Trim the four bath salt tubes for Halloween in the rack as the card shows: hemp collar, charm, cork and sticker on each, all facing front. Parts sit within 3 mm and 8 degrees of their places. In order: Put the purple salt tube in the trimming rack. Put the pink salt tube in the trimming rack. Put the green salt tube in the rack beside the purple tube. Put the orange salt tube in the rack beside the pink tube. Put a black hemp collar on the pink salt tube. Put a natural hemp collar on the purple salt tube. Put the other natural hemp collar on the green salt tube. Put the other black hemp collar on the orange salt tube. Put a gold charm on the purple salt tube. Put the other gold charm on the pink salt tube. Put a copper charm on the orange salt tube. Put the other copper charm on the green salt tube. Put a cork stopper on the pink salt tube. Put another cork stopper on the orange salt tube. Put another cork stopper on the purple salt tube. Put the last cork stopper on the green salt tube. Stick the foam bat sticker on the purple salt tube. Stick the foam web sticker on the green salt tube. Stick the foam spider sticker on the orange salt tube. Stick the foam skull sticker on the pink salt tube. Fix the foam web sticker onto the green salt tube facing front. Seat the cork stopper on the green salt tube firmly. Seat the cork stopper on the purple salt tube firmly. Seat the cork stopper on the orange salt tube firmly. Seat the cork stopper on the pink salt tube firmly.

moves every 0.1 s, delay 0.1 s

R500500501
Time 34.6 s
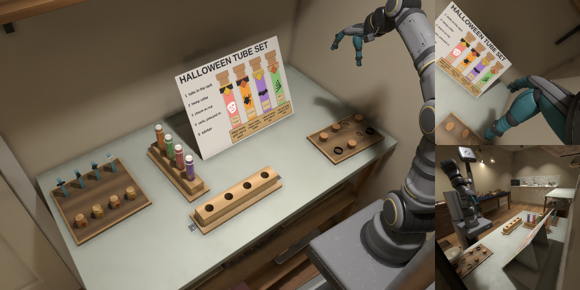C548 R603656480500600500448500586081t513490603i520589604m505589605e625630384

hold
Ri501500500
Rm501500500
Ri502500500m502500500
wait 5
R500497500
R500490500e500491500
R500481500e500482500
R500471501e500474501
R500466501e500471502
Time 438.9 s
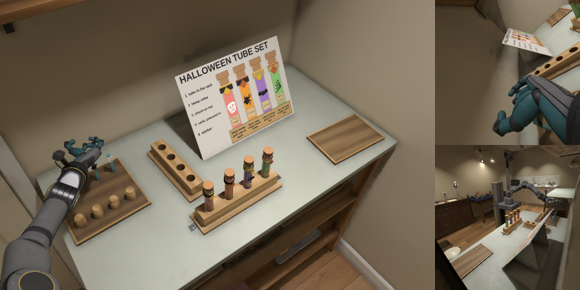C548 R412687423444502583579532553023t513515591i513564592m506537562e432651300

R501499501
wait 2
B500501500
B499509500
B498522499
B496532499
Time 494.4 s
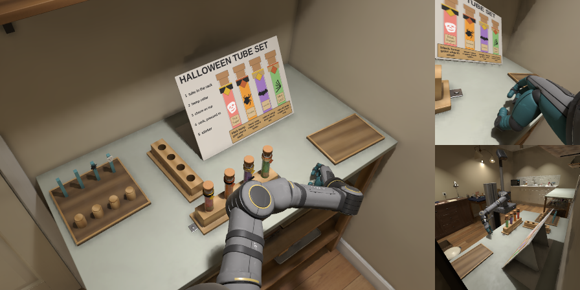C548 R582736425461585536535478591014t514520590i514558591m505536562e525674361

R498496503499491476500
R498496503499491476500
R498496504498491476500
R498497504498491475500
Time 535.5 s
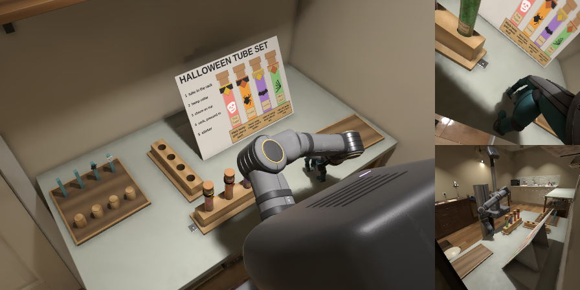C548 R584733427501597477467522592026t513516590i513572600m505537558e531656378

R497496496485517498500
R496497497485517498500
R496498497485517499500
R496499498485517499500
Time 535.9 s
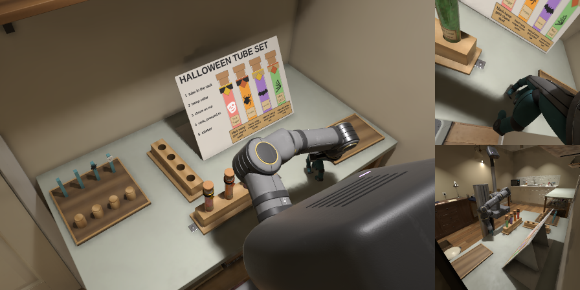C548 R583732425497593462484537592026t513516590i513572600m505537558e529658378

R497499498485517499500
R497500498485517499500
R497500499485517499500
R497501499485517499500
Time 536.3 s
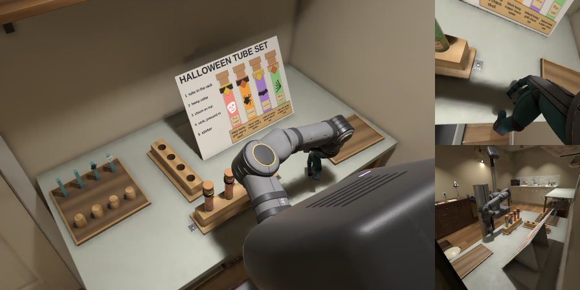C548 R582732424490586449500551586026t513516590i513572600m505537558e529661379

R497501499485517499500
R497501499486517498500
R498501499486516498500
R498501499488514499500
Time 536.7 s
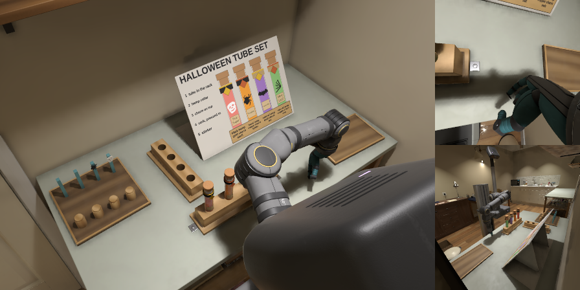C548 R581732424481577439516563576026t513516590i513572600m505537558e531665381

R499501499490511499500
R499500499494508500500
hold
hold
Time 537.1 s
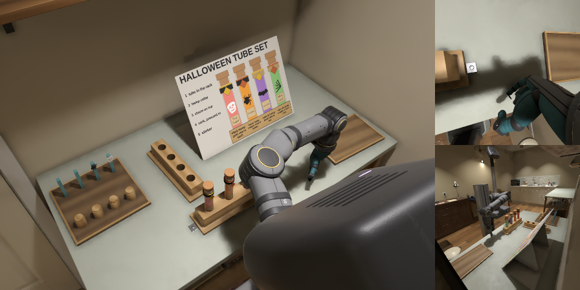C548 R580732423474570434526571565026t513516590i513572600m505537558e533667382

R500500500
hold
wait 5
R501500501498500501500
R501501503495500502500
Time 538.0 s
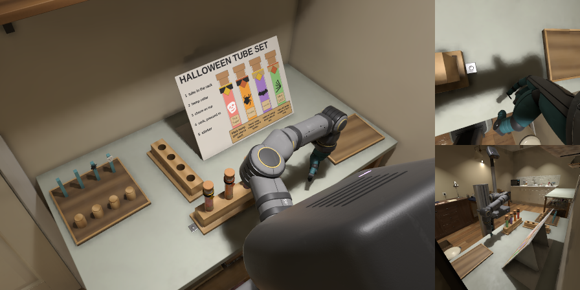C548 R580732423472570434527572564026t513516590i513572600m505537558e533667382

R502503504494500502500
R502503504494500502500
R502503503
R502503503
